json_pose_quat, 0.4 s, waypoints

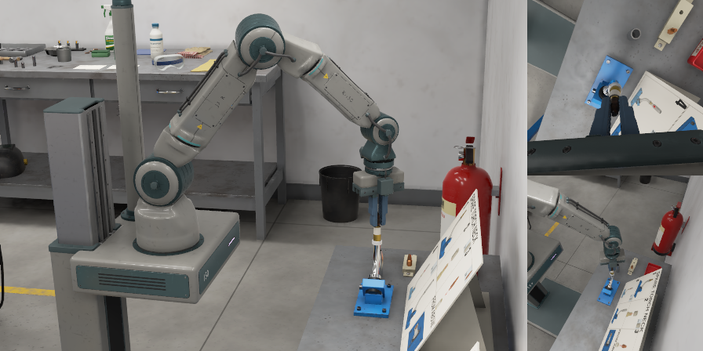R 525 162 191, 0 0 -100, 83 55 0, 11. Base. Camera 743 -1685 918, -24 92 -31, 97 25 -3
{"arm": {"position": [0.525, 0.162, 0.191], "rotation": [0.000, -0.472, -0.882, 0.002], "gripper": 0.011}, "base": [0.000, 0.000, 0.000]}

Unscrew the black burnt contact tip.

{"arm": {"position": [0.526, 0.163, 0.193], "rotation": [-0.001, -0.111, -0.994, -0.001], "gripper": 0.021}}
